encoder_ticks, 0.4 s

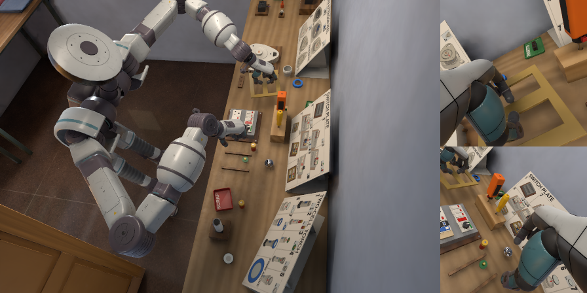R joints 120 49 -84 125 69 -69 47, 640 -50 253, 0 0 -100, 84 55 0, 41, tips 21 16 153, 21 101 155, 9 54 93. L joints 134 73 -121 113 53 -53 67, 713 429 95, 0 0 -100, -98 -20 0, 10, tips 25 -35 134, 26 -76 136, 9 -56 79. Torso joints 432. Base. Camera 845 -699 1335, -21 48 -85, 97 19 -13
3411,2606,1095,3468,2838,1265,2581,41,21,16,153,21,101,155,9,54,93,3574,2881,667,3329,2653,1440,2805,10,25,-35,134,26,-76,136,9,-56,79,432,0,0,2048

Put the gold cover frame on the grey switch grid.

3412,2605,1095,3467,2838,1265,2580,41,21,16,153,21,101,155,9,55,92,3602,2889,675,3483,2635,1372,2863,0,26,-47,129,28,-65,131,9,-55,80,431,0,0,2048
